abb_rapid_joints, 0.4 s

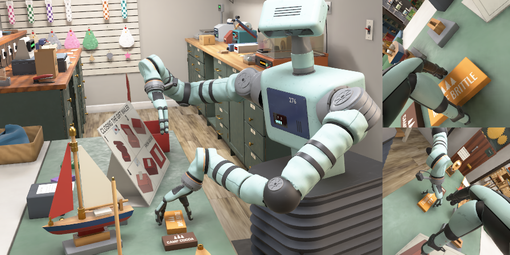R joints 40 72 -4 118 139 -104 8, 419 -245 253, 0 -1 -100, 28 96 -1, 81, tips 13 -10 103, 18 89 104, 3 90 105. L joints 62 18 -66 97 52 -96 94, 476 -60 19, -1 0 -100, -94 33 0, 79, tips 13 7 104, 18 -84 106, 4 -86 105. Torso joints 231. Base. Camera 1029 1164 664, -44 -86 -26, -89 46 -4
T_ROB_R: MoveAbsJ [40.0,71.6,-4.1,117.9,139.0,-104.3,8.0], vmax, fine, tool0;
T_ROB_R: g_MoveTo 80.6;
T_ROB_R: Set_thumb [12.7,-10.4,103.3];
T_ROB_R: Set_index [17.8,89.1,104.2];
T_ROB_R: Set_middle [3.4,89.6,105.2];
T_ROB_L: MoveAbsJ [62.1,18.4,-65.9,97.3,51.7,-96.2,94.3], vmax, fine, tool0;
T_ROB_L: g_MoveTo 79.1;
T_ROB_L: Set_thumb [12.9,6.8,104.3];
T_ROB_L: Set_index [17.8,-84.1,105.9];
T_ROB_L: Set_middle [3.5,-85.7,105.5];
Set_torso [230.7];
Set_base [0.0,0.0,0.0];

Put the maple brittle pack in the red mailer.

T_ROB_R: Set_thumb [12.6,-10.2,103.3];
T_ROB_R: Set_index [17.8,89.0,104.3];
T_ROB_R: Set_middle [3.4,89.4,105.3];
T_ROB_L: MoveAbsJ [62.0,18.1,-66.1,96.9,51.1,-95.7,94.3], vmax, fine, tool0;
T_ROB_L: g_MoveTo 79.4;
T_ROB_L: Set_thumb [12.9,7.1,104.8];
T_ROB_L: Set_index [17.8,-85.5,105.8];
Set_base [-0.1,0.2,0.0];
